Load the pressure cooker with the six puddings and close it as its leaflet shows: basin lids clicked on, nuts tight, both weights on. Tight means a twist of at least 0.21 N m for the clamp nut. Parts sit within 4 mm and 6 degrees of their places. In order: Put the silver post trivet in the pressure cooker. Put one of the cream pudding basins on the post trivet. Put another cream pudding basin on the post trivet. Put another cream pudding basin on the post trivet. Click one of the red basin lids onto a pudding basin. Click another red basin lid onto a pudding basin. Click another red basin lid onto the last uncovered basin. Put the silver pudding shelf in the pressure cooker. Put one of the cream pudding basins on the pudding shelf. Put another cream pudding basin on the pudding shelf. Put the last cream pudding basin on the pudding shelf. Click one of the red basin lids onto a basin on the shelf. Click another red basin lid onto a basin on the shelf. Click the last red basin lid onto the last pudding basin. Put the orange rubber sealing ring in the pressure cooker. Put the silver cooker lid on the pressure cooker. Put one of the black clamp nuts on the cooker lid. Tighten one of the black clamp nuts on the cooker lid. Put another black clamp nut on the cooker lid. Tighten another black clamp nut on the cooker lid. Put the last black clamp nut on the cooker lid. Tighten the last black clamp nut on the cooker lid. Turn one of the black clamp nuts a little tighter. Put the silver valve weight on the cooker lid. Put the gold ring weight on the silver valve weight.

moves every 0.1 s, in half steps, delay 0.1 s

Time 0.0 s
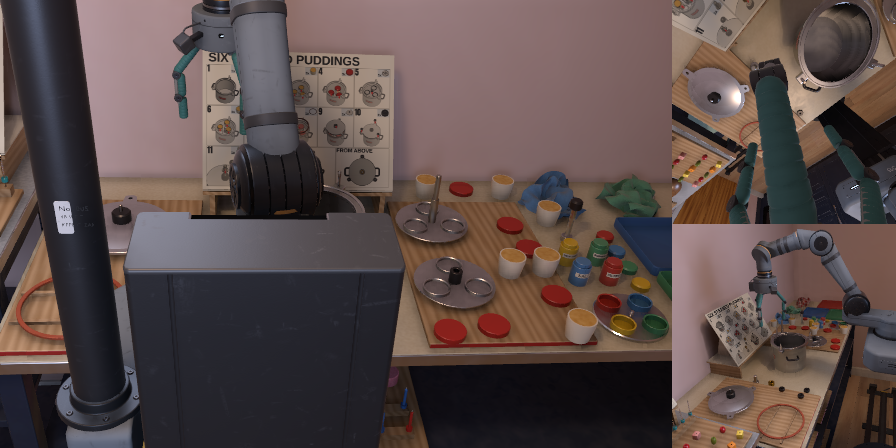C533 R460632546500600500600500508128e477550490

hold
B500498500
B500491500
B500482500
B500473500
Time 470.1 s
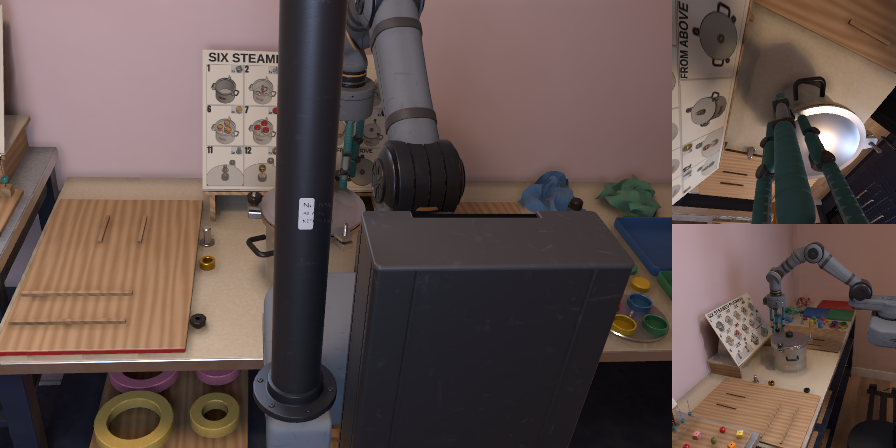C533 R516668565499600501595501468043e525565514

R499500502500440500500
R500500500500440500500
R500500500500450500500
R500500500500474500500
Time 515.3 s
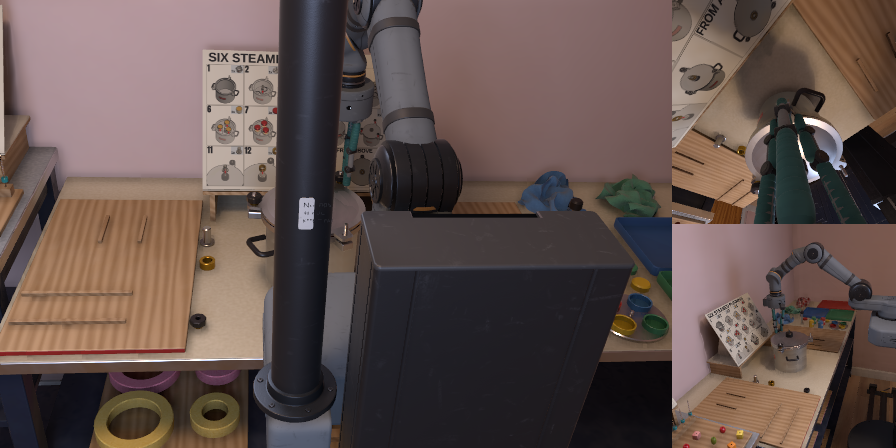C533 R516668565500600501600500504027e525565514

hold
hold
hold
hold
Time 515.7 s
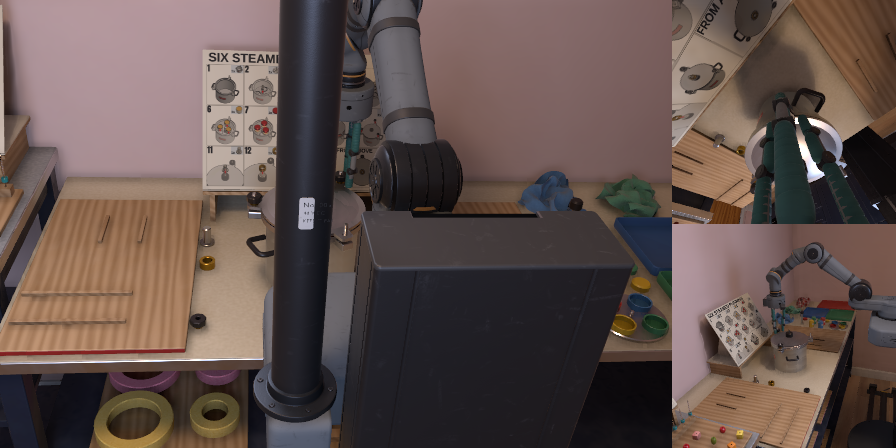C533 R516668565500600501600500505044e525565514

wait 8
R502482501
R503464499
R501452498
R498446495
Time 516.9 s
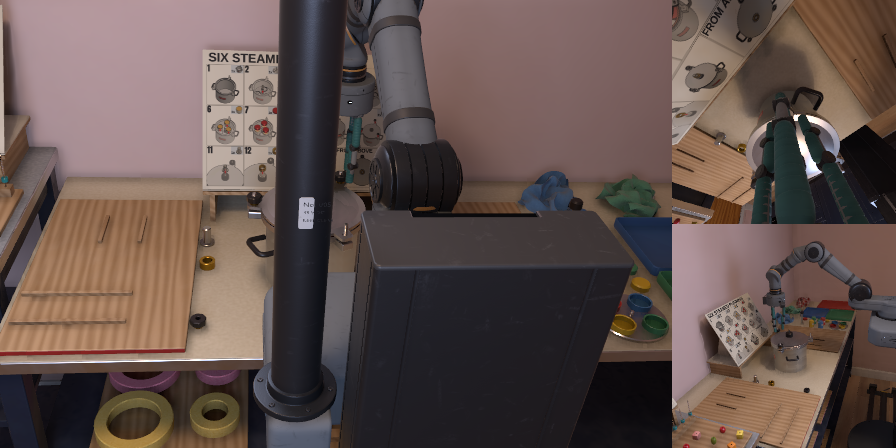C533 R516664565500600501600500505044e525563513

R486446487500496500500
R475452477500490500500
R460472459498482499500
R449490444498476499500
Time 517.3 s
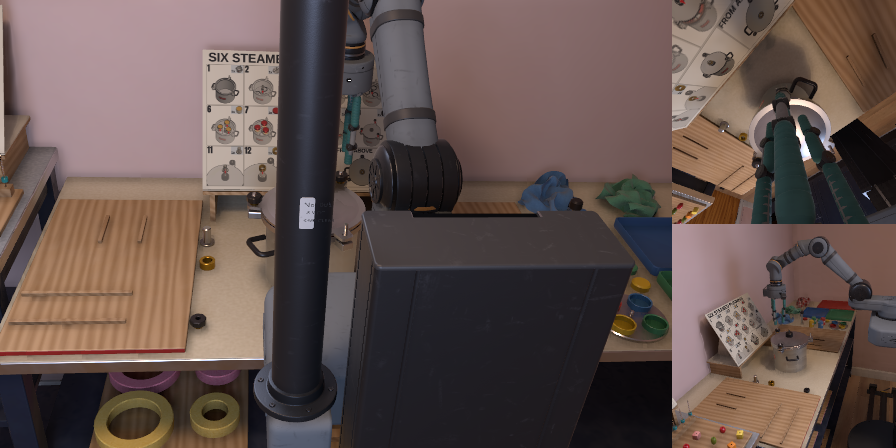C533 R513653562500600502600500508044e524558507

R443498439498474499500
R444500436498474499500
R443502435498474499500
R443500435500474500500
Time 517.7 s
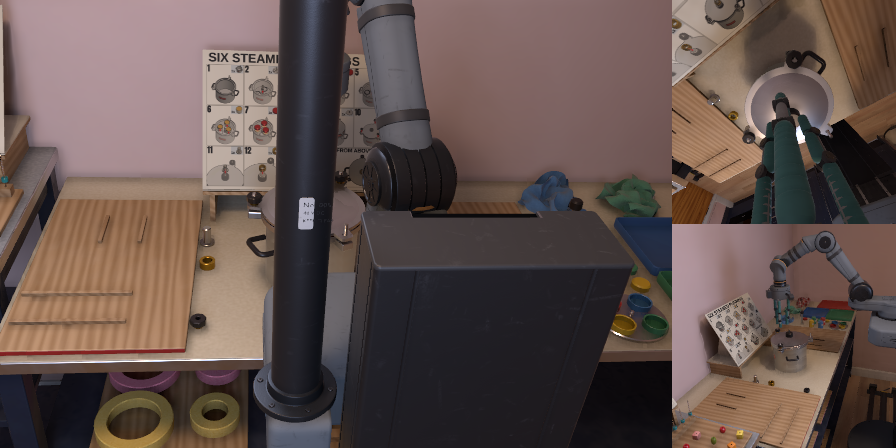C533 R501651549500600501596500527044e518552498

R441498434500472500500
R443498435498472499500
R444498437497474501500
R445498438497474501500
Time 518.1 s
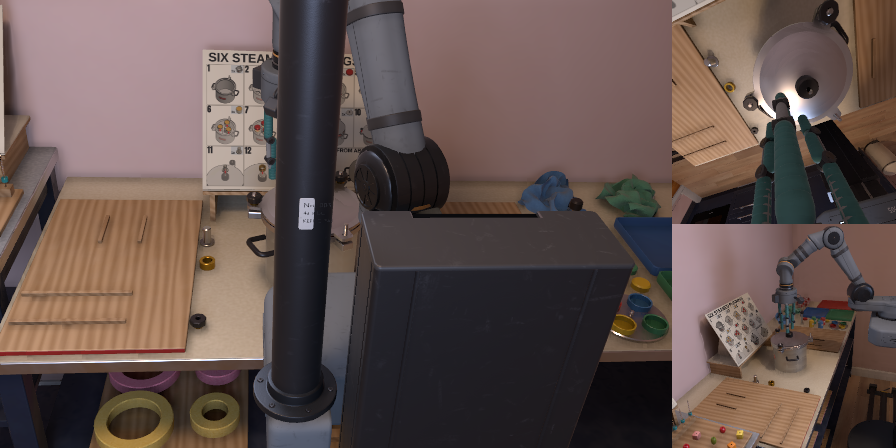C533 R488651535500600502588499547044e512548489

R445500438498474499500
R442502437498474499500
R438504435498472499500
R440510436499472502494
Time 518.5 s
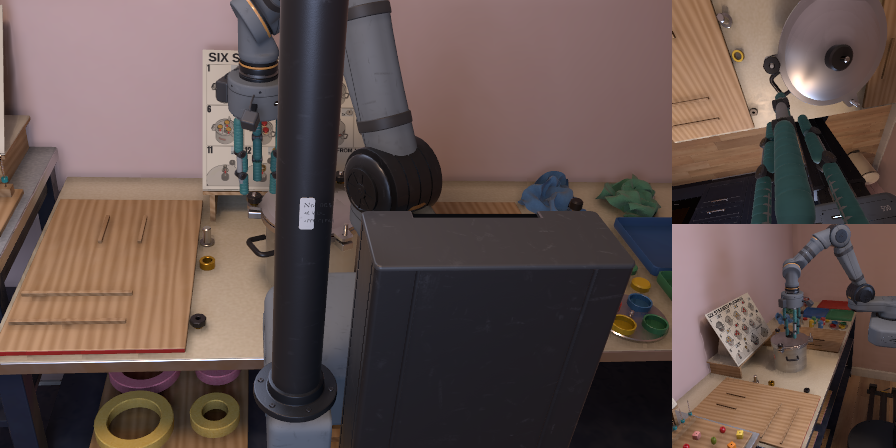C533 R475651521500600501577499564044e506546482

R444524440499472502500
R452536444498474499500
R457550451498478499500
R463562458499480502500
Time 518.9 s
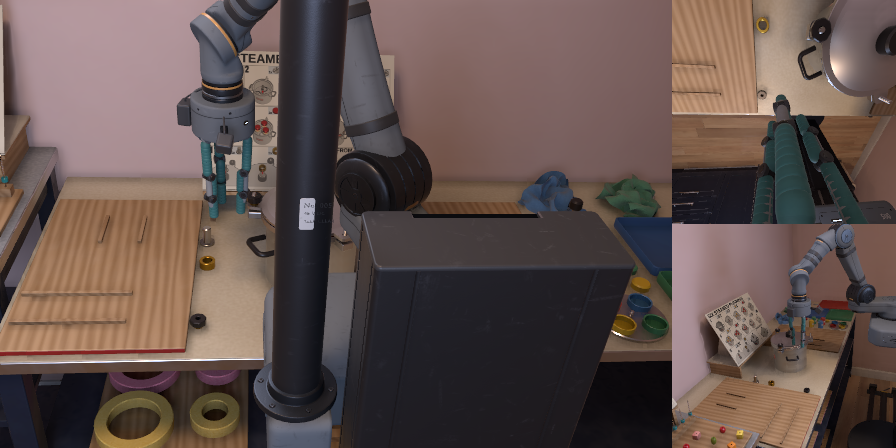C533 R463656508501600501562499579038e498546477

R470572466499482502500
R475576473499486502500
R478578476499486502500
R480578477500486500500
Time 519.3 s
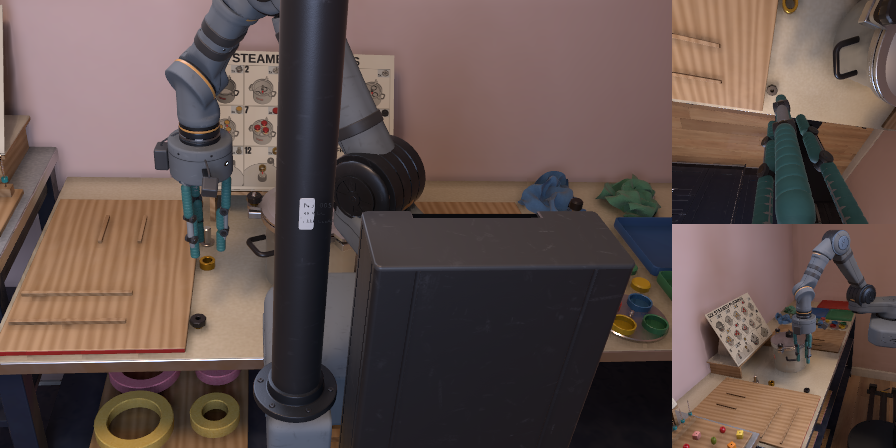C533 R455672500500600500551500586038e486552479

R485574484502490501500
R491568491501494503500
R497558496
R499548502
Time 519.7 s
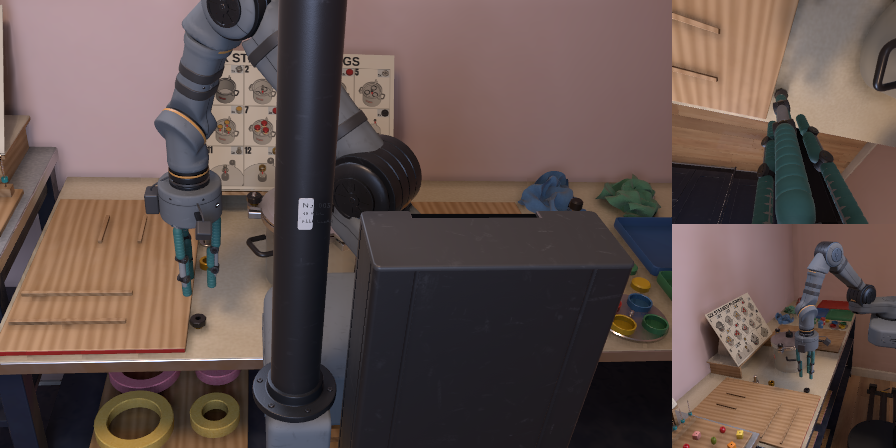C533 R452688496501600500543499590038e474562482

R499536502
R499526502
R500514500
hold
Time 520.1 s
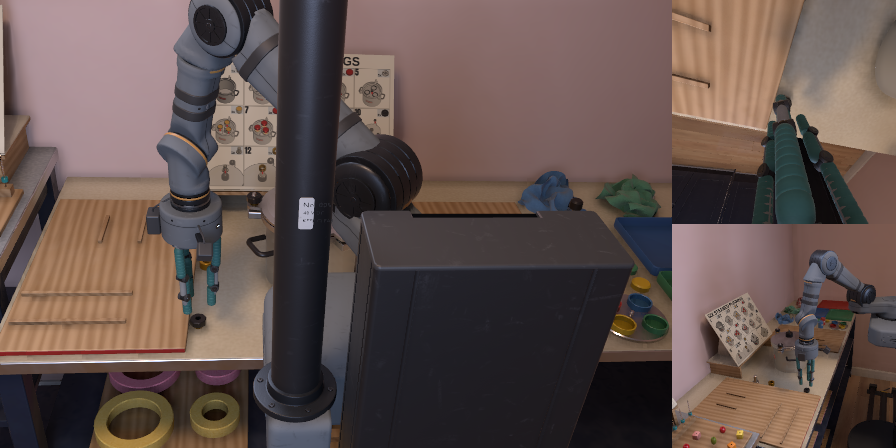C533 R452697496500600500543500590038e470568485

hold
hold
R502508501
R504518500
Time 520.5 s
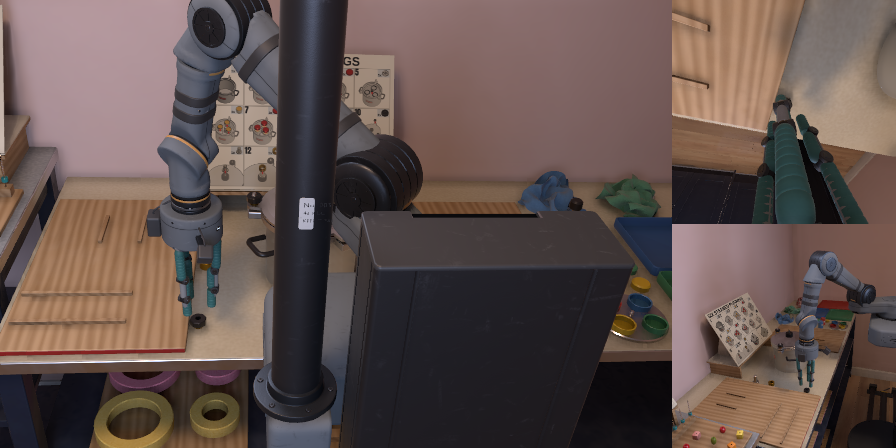C533 R452698496500600500543500590038e470568485

R504524500
R504522502
R501518503
R499514502
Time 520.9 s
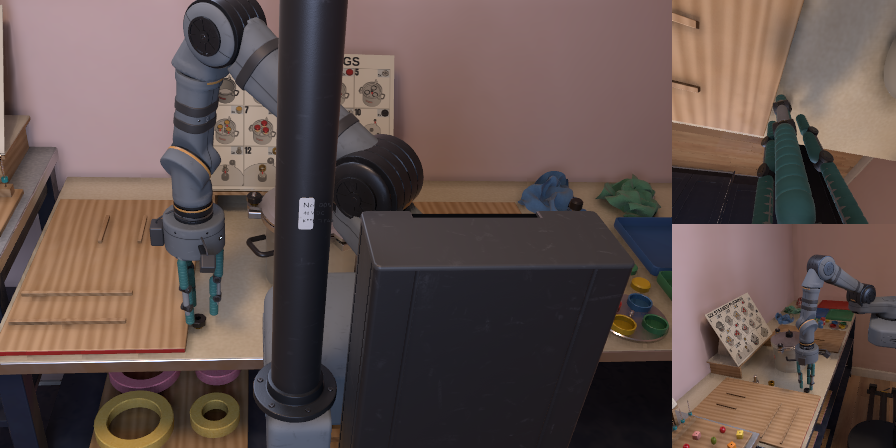C533 R452703496500600500543500590038e468572487

R499508502
hold
R500500500
hold
hold
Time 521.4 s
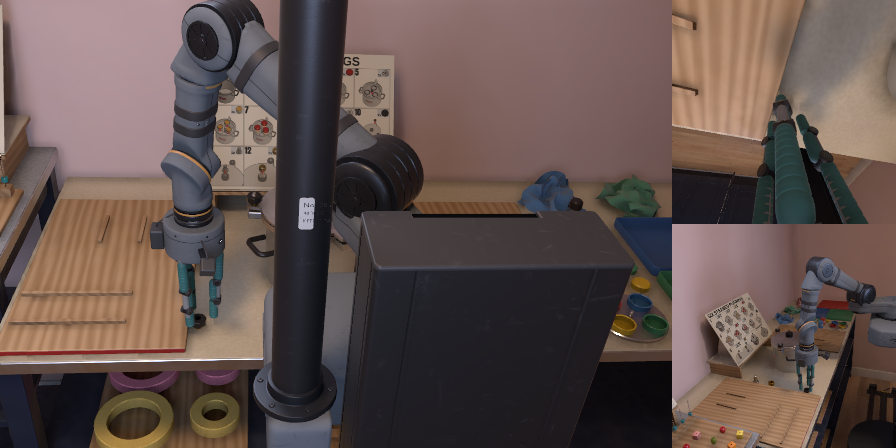C533 R452704497500600500543500590038e467574487

hold
R498502499
R498504499
R500506500
hold
R501504498
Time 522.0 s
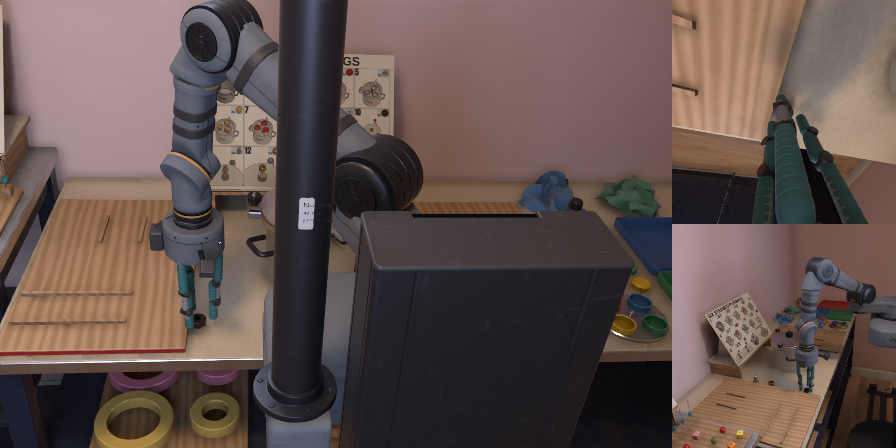C533 R452705497500600500543500590038e467574488

R501504498
R500504500
hold
R500502500
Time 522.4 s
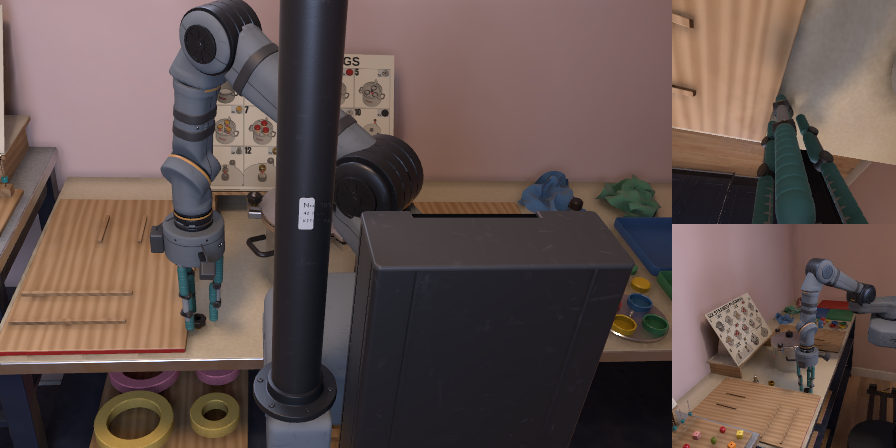C533 R452706496500600500543500590038e466575488

hold
hold
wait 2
R500502500
hold
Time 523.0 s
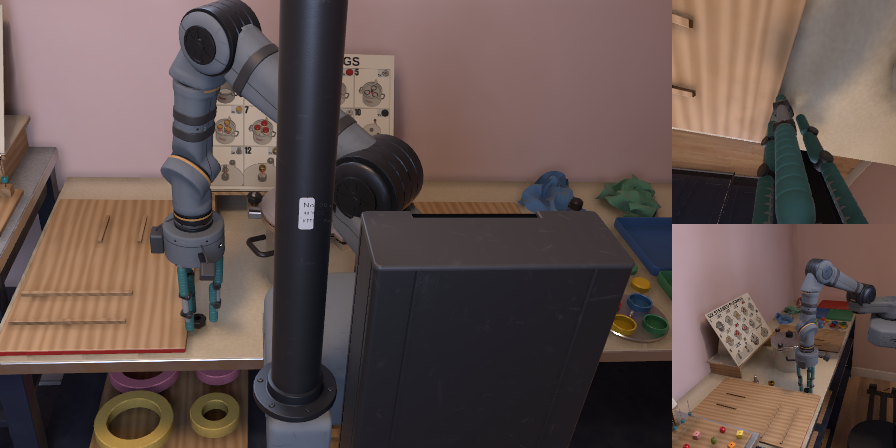C533 R452706496500600500543500590038e466575488

R500502500
R500502500
hold
hold
R500500500500500500487
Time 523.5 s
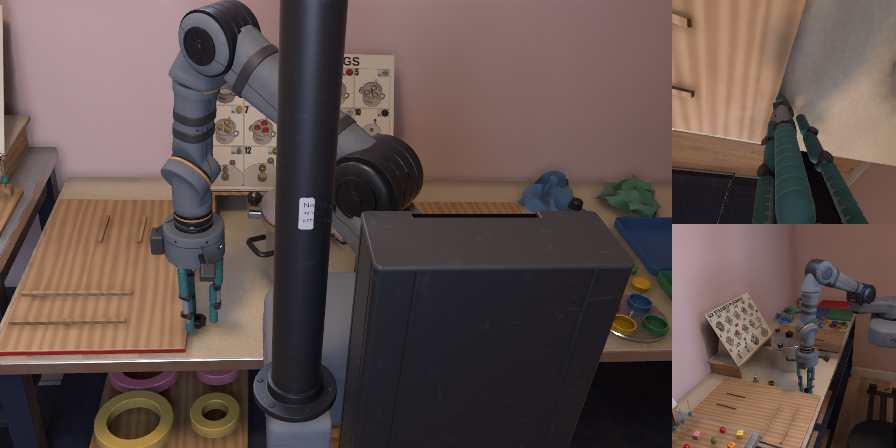C533 R452707496500600500543500590038e466576488

hold
hold
hold
hold
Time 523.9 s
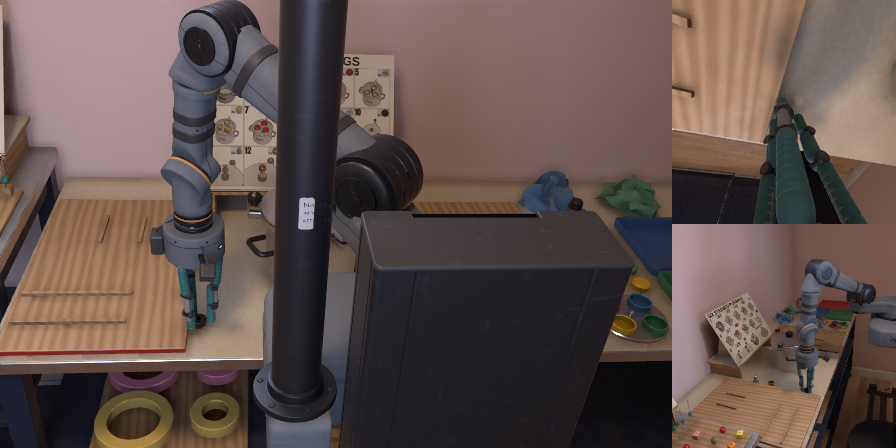C533 R452707496500600500543500590029e466576488

hold
R500500500500500500496
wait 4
R500484500
R502466501
R503458499
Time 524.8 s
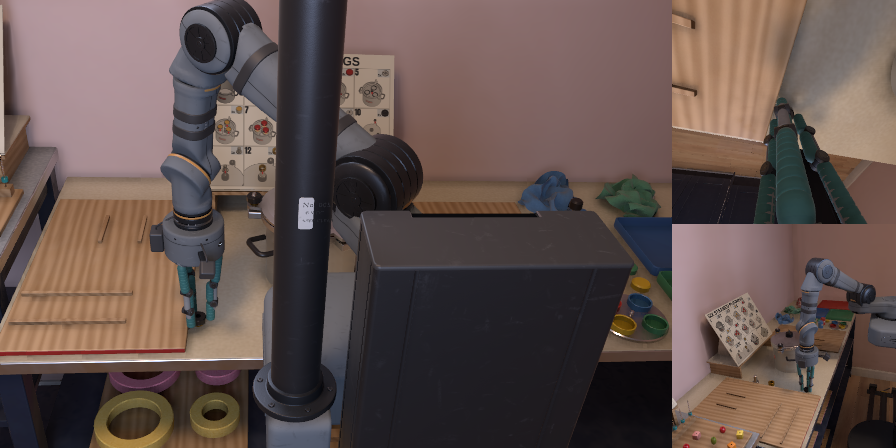C533 R452704497500600501543500590028e467575487

R503456499
R506452501500502500500
R512444503500506500500
R516432503498508499500
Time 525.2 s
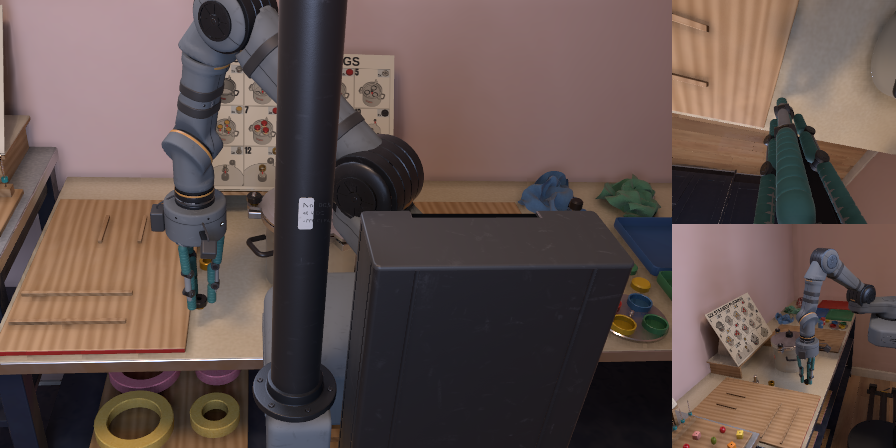C533 R453693497499600501544500590028e472566485

R519422502499510497500
R521416503499512497500
R520412505500512500500
R523414507500510500500
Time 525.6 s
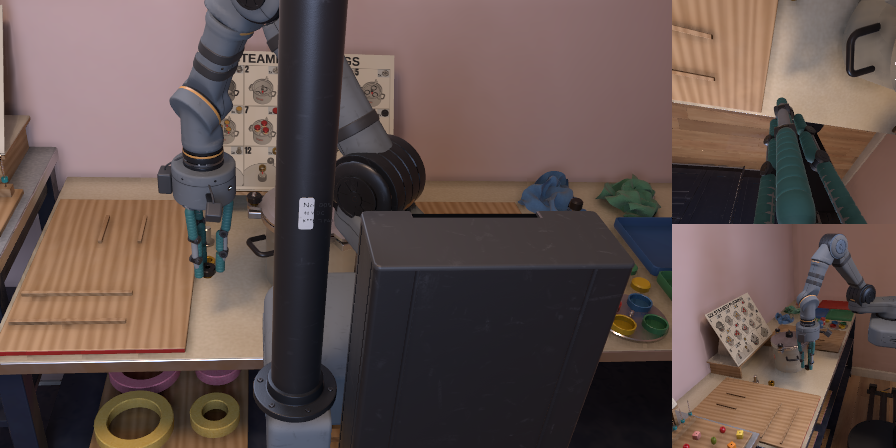C533 R458676497499600501552500586028e484554480

R531418510499512497500
R541426515499514497500
R553434519499514497500
R564446520498514499500
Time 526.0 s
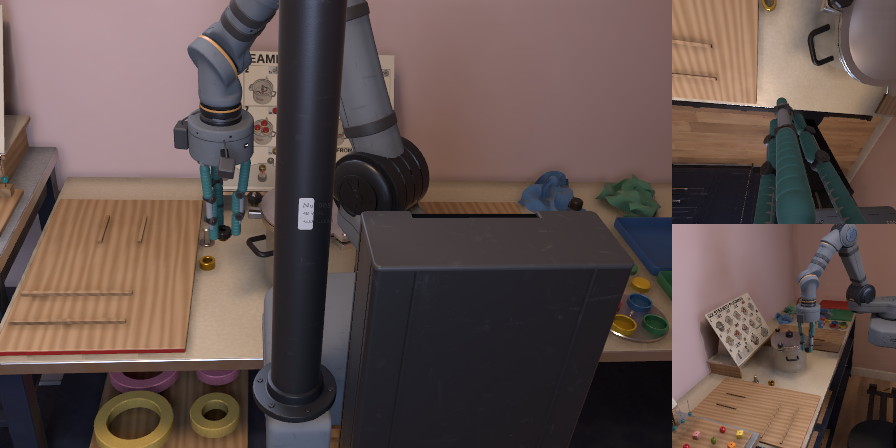C533 R465658500499600501559500580028e499545474

R573456524498516499500
R578472526499518497500
R582484528499516497500
R584492529501514498500
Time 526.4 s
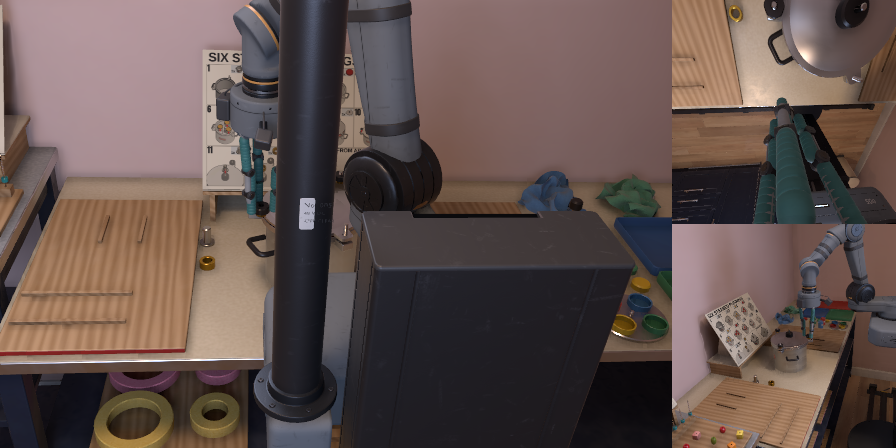C533 R482650505500600500569500573028e514541470

R585496532500516500500
R585498532500516500500
R584498529501514498500
R578498526501512498500
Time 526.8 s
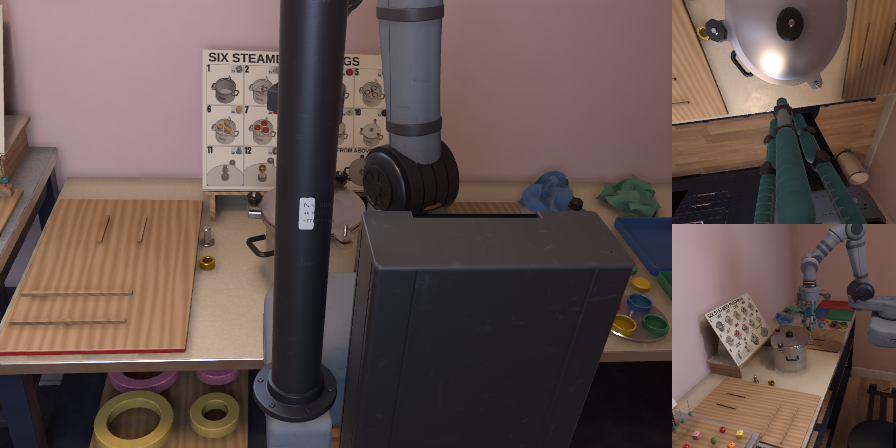C533 R501649511499600500577501564028e525540470

R571500523501512498500
R558502519501510498500
R544506514501508498500
R523514507
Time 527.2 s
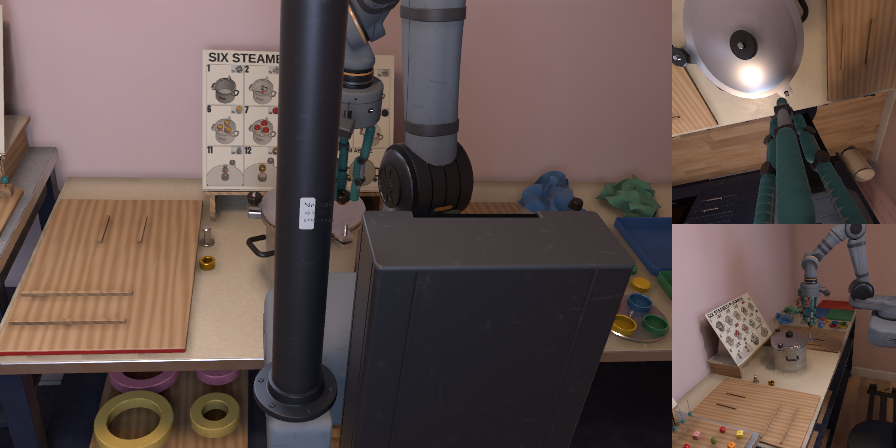C533 R515649516500600501582500558028e533540471

R506520501
R500514500500500500500
hold
hold
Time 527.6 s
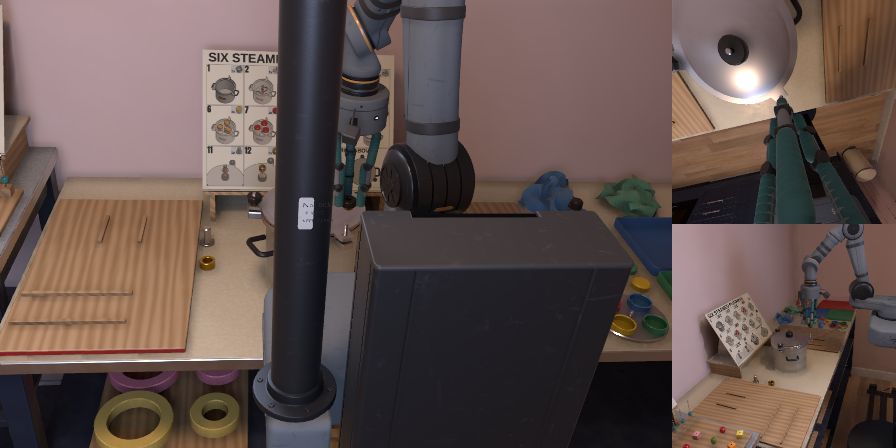C533 R517652516500600501582500557028e533540473

R498508499
R496520498
R496524498
R499524497
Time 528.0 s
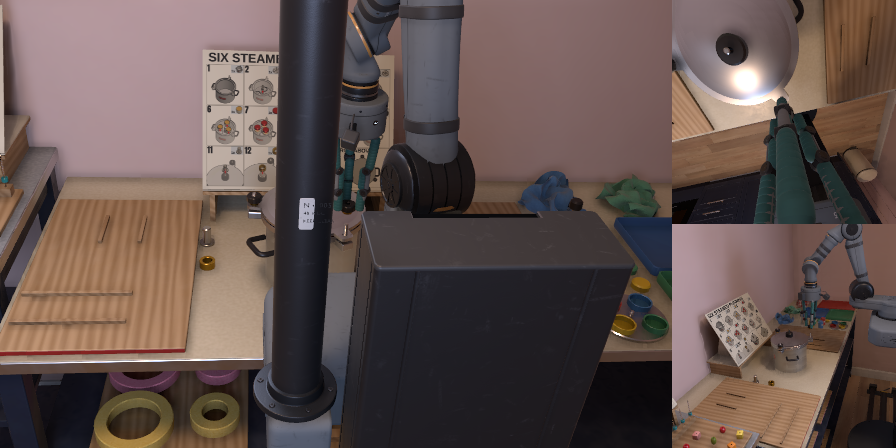C533 R517655516500600500582500557028e532541475

R501520498500500500500
R500516500
R500508500
R500502500
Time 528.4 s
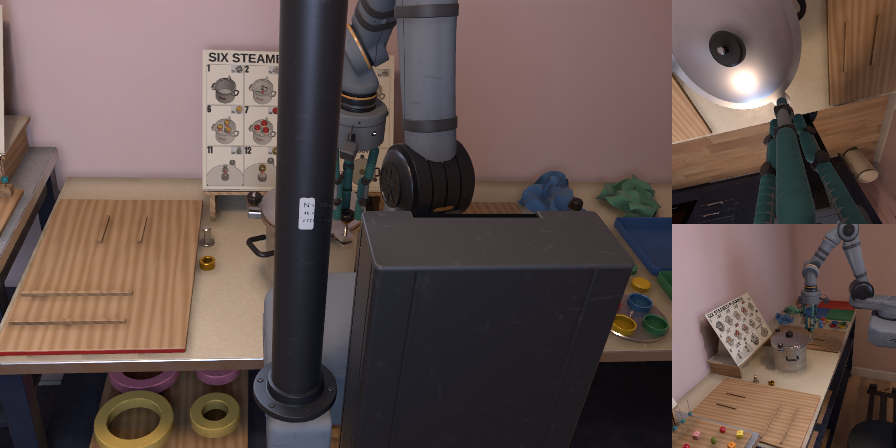C533 R517659516500600500582500557028e531542478

hold
hold
hold
R501502503
hold
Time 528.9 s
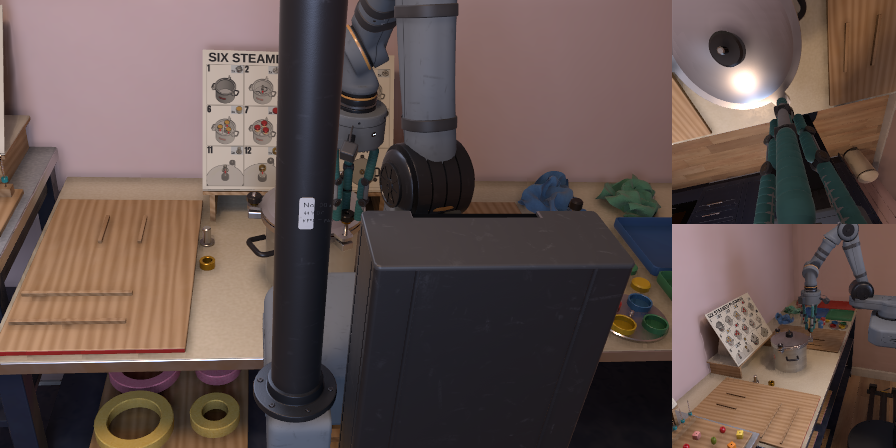C533 R517659516500600500582500557028e531542478

R502504501
R502504501
R500504500
R500504500
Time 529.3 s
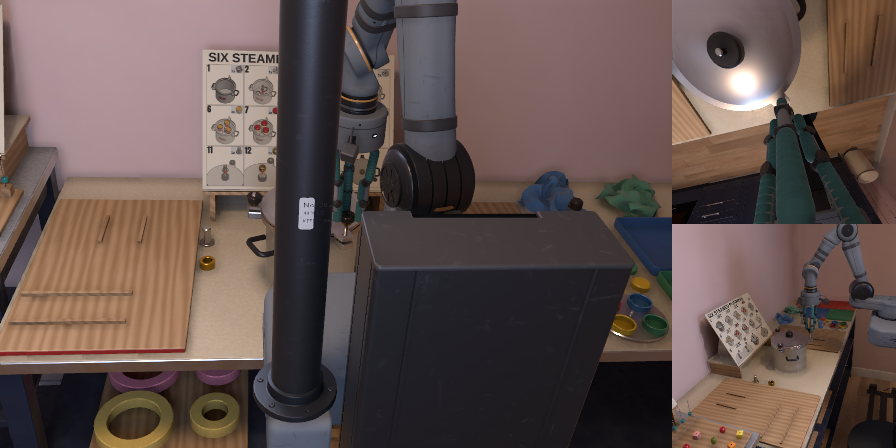C533 R517660516500600500582500557028e531542479

R500504500
R500504500
R500506500
R499506502
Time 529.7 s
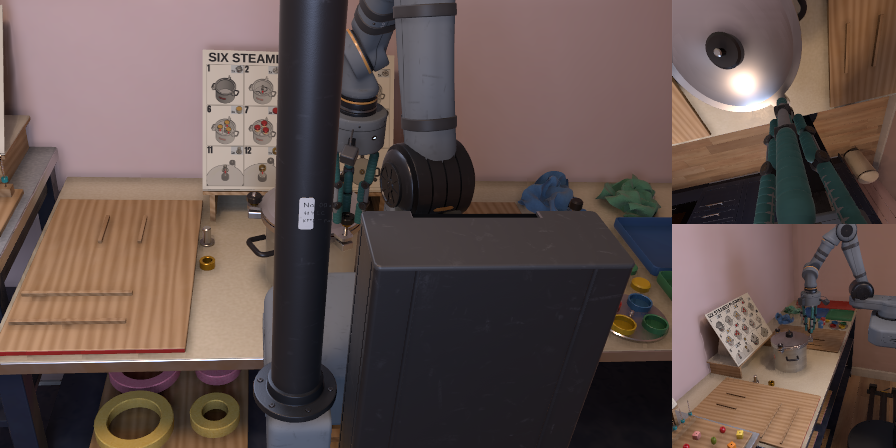C533 R517661516500600500582500557028e531542480

R499504502
R500504500
R501504498
R500504500
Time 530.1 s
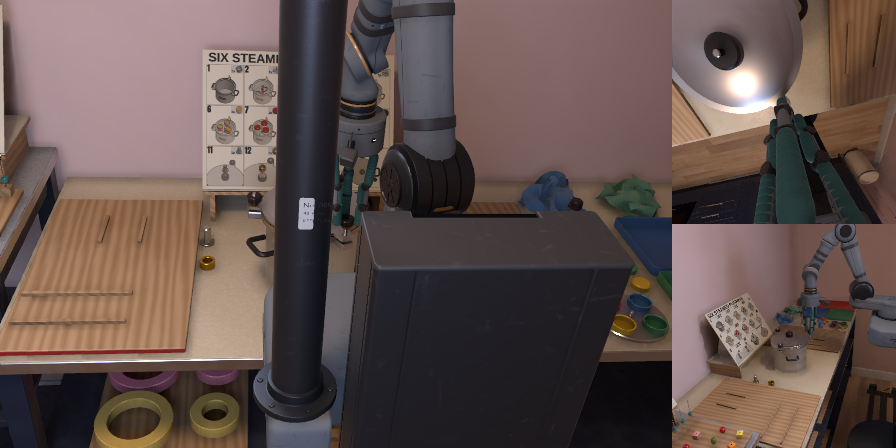C533 R517662516500600501582500557028e530542481

R500504500
R500504500
R500504500
R500504500
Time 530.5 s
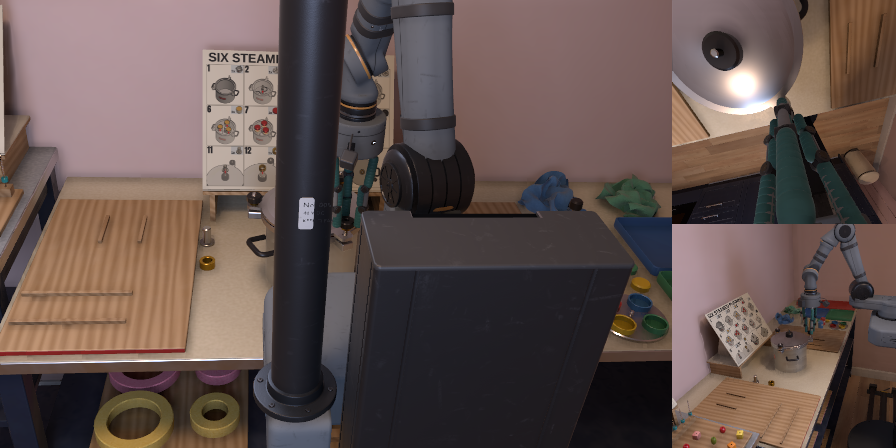C533 R517663516500600500582500557028e530543481

R500504500
R500504500
R500506500
R500506500
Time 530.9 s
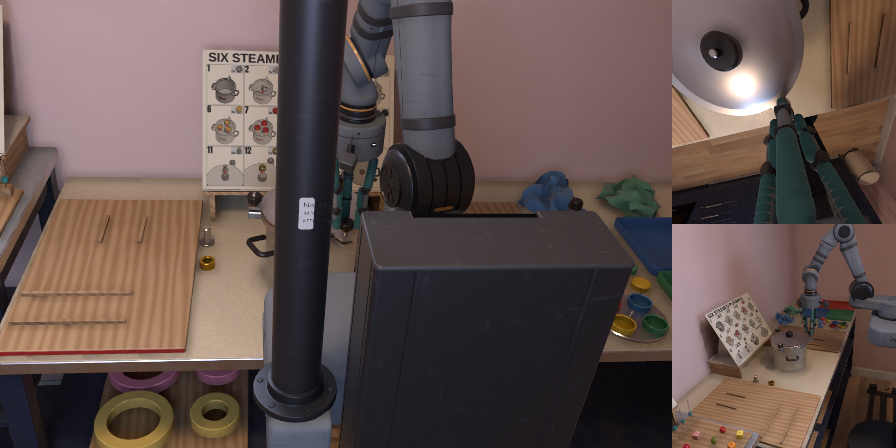C533 R517664516500600500582500557028e530543482

R500504500
R500504500
R500504500
R500504500
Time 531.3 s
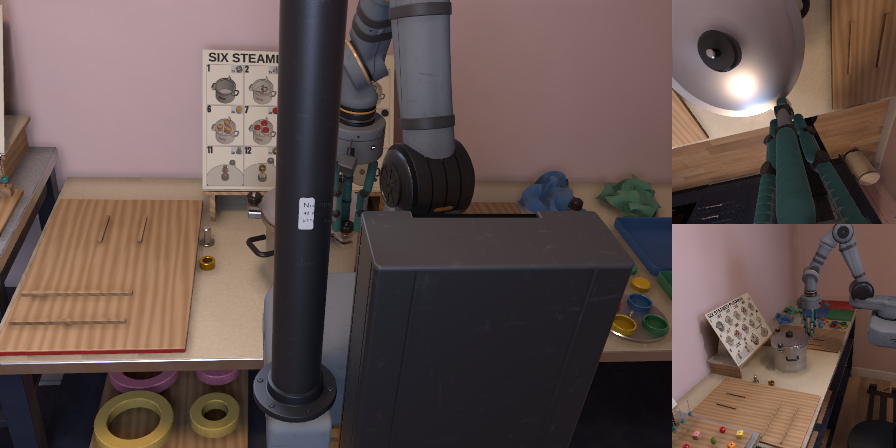C533 R517665516500600500582500557028e529543483

R500500500
hold
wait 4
R502500501500500500514
R502500501500500500508
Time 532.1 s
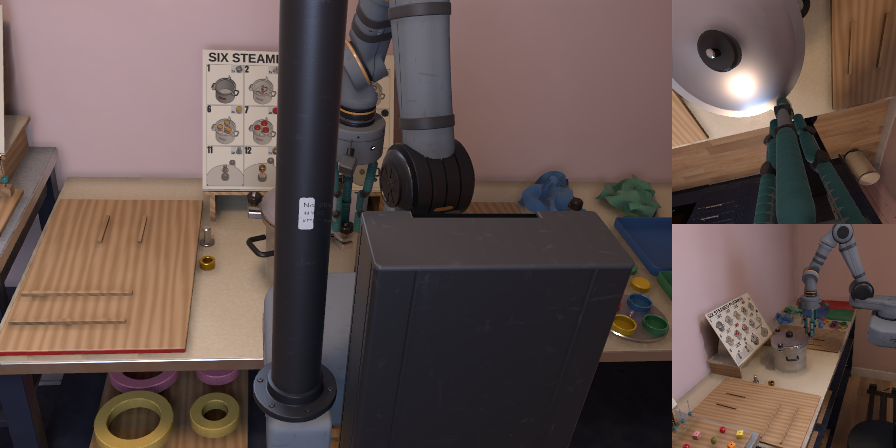C533 R517665516500600500582500557028e529543483

hold
hold
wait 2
R500504500
R498508499
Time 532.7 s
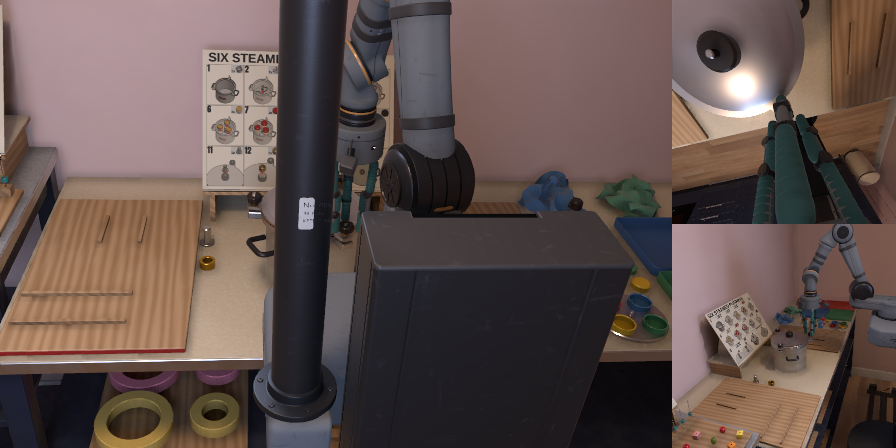C533 R517665516500600500582500557036e529543483

R498508499
hold
hold
hold
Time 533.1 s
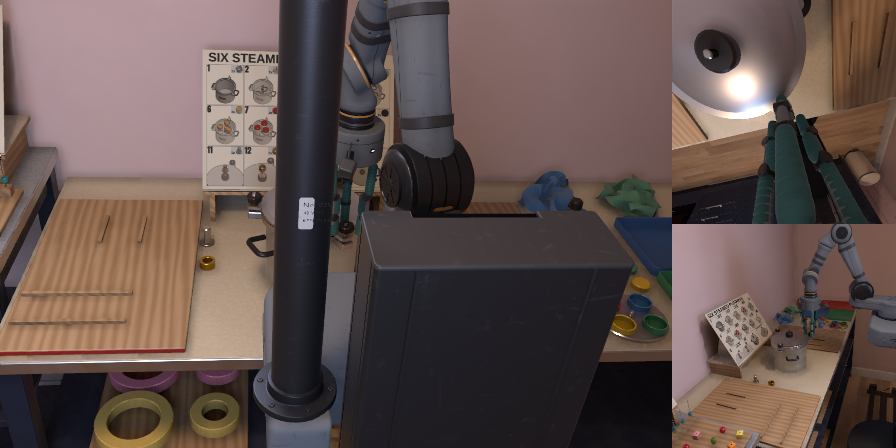C533 R517666516500600500582500557036e529544484

R500500500500500500464
hold
hold
hold
hold
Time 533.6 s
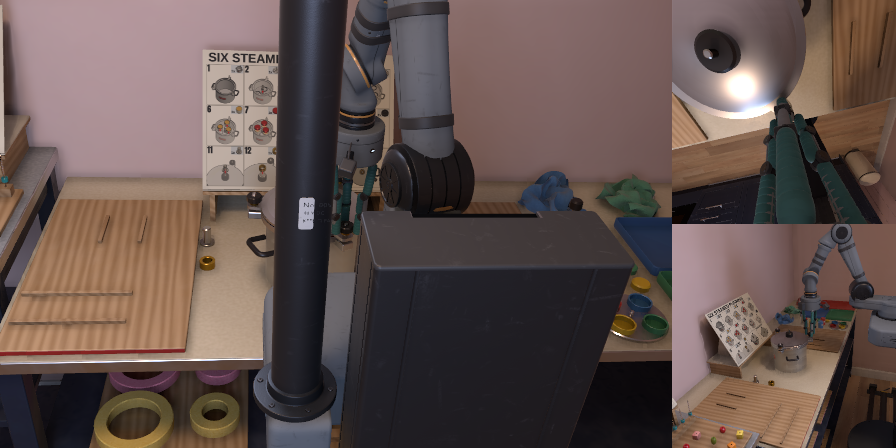C533 R517666516500600500582500557029e529544484

hold
hold
hold
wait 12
R500498500500506500500
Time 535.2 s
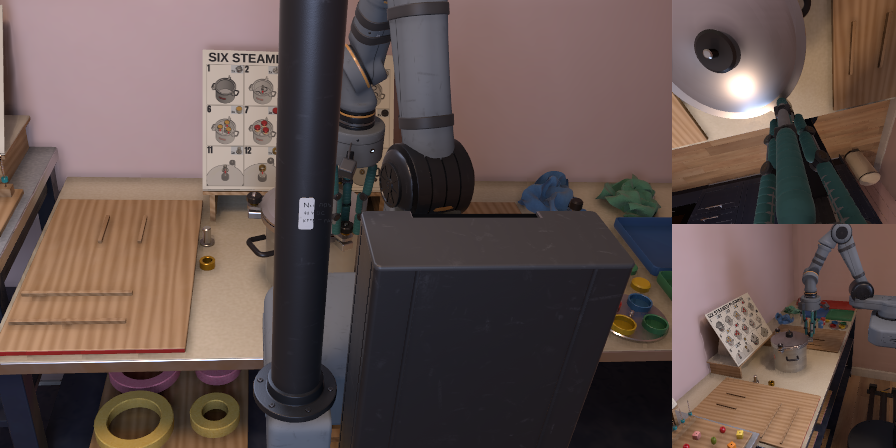C533 R517666516500600500582500557028e529544484

R500498500500520500500
R500498500500528500500
R500498500500530500500
R500498500500530500500
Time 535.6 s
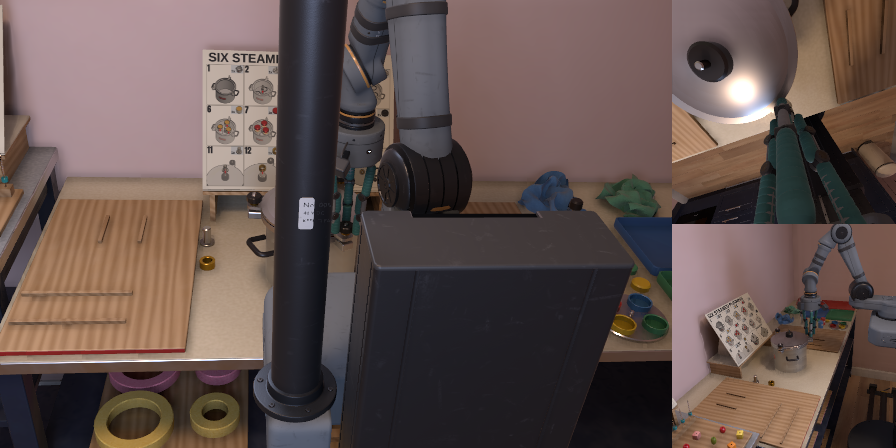C533 R517666516500600500590500543028e528544484

R500498500500530500500
R500498500500530500500
R500498500500530500500
R500498500500530500500
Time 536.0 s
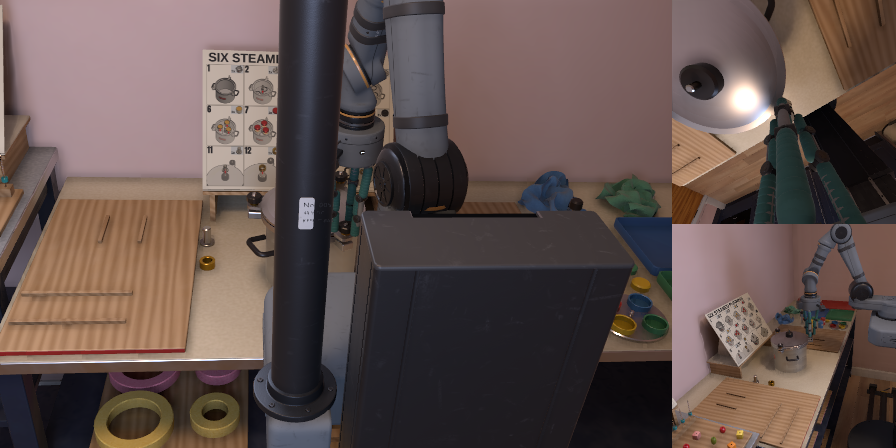C533 R517666516500600500598500521028e527544484

R500498500500530500500
R500498500500530500500
R500498500500530500500
R500498500500530500500
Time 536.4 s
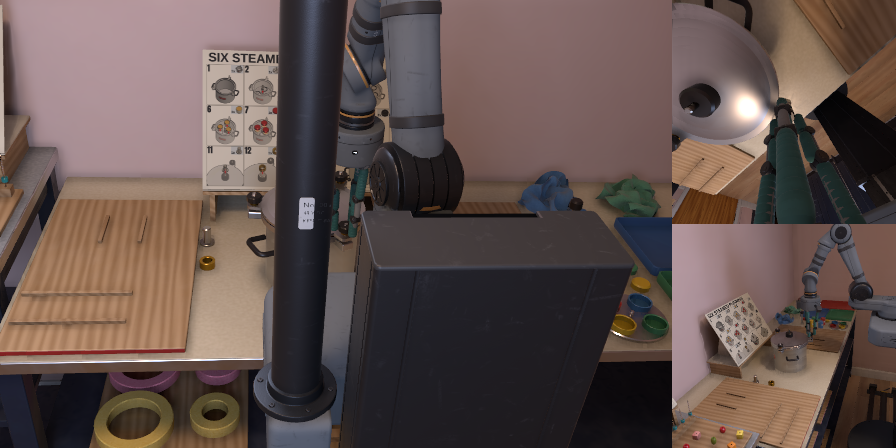C533 R517666516500600500600500498028e527544484

R500498500500530500500
R500498500500530500500
R500498500500530500500
R500498500500530500500
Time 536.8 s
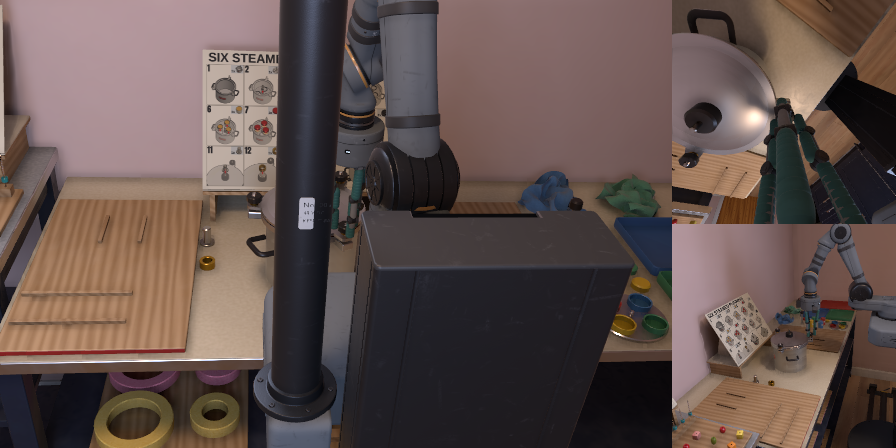C533 R517666516500600500597500475028e526544484

R500498500500530500500
R500498500502522501500
hold
R500498500500502500500
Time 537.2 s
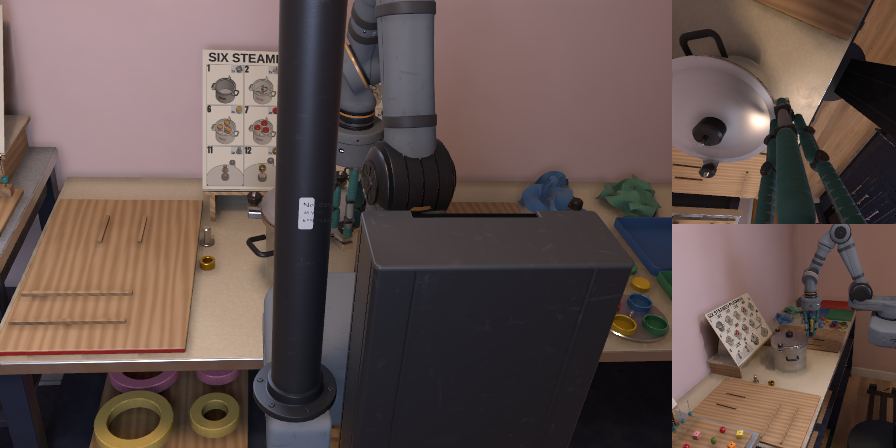C533 R517666516500600501590500457028e525544484

hold
hold
R500498500500516500500
R500500500500544500500
R500500500500564500500
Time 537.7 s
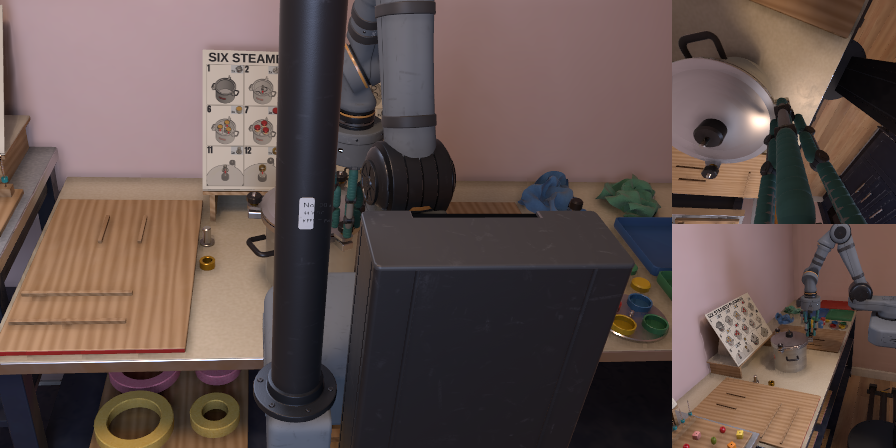C533 R517666516500600500588500452028e525544484

R500500500500570500500
R500500500502570501500
R500500500502570501500
R500500500499570502500
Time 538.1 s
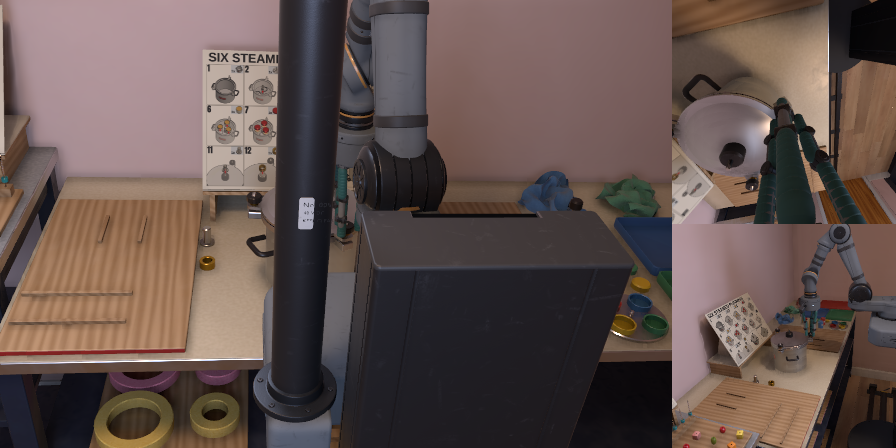C533 R517666516500600501553500415028e523543484

R500500500499570502500
R500500500500570500500
R500500500500570500500
R500500500500570500500
